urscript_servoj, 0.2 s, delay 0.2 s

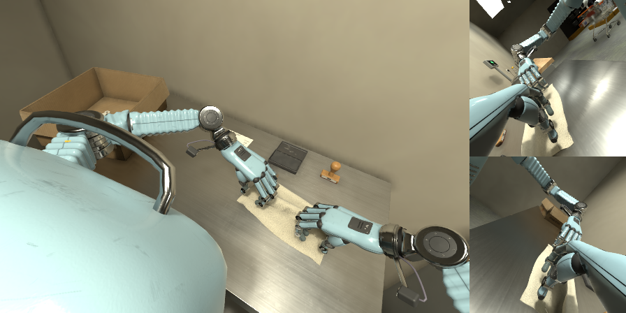R joints 49 77 -36 102 124 -62 -58, 488 -167 944, 2 3 -100, 14 99 4, 38, tips 16 62 127, 25 116 127, 6 116 127, -12 117 122, -28 120 106. L joints 75 60 -61 90 127 -60 -63, 525 34 946, 5 -5 -100, 10 99 -4, 37, tips 16 -63 127, 25 -116 127, 6 -116 127, -11 -117 123, -28 -120 107. Torso joints 330. Camera 135 -91 1462, 66 33 -68, 51 -85 9
servoj([0.8592, 1.3380, -0.6218, 1.7757, 2.1651, -1.0895, -1.0043]) # right
rq_move(166) # right
set_thumb([0.016, 0.062, 0.127]) # right
set_index([0.025, 0.116, 0.127]) # right
set_middle([0.006, 0.116, 0.127]) # right
set_ring([-0.012, 0.117, 0.122]) # right
set_little([-0.028, 0.120, 0.106]) # right
servoj([1.3167, 1.0394, -1.0598, 1.5729, 2.2139, -1.0413, -1.0921]) # left
rq_move(168) # left
set_thumb([0.016, -0.063, 0.127]) # left
set_index([0.025, -0.116, 0.127]) # left
set_middle([0.006, -0.116, 0.127]) # left
set_ring([-0.011, -0.117, 0.123]) # left
set_little([-0.028, -0.120, 0.107]) # left
set_torso([0.330])

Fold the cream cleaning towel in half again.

servoj([0.8582, 1.3048, -0.6236, 1.7366, 2.1864, -1.1518, -1.0748]) # right
rq_move(167) # right
set_ring([-0.012, 0.117, 0.123]) # right
servoj([1.3030, 1.0073, -1.0495, 1.5310, 2.2325, -1.1007, -1.1666]) # left
rq_move(167) # left
set_thumb([0.016, -0.062, 0.127]) # left
set_middle([0.006, -0.117, 0.127]) # left
set_little([-0.028, -0.120, 0.106]) # left
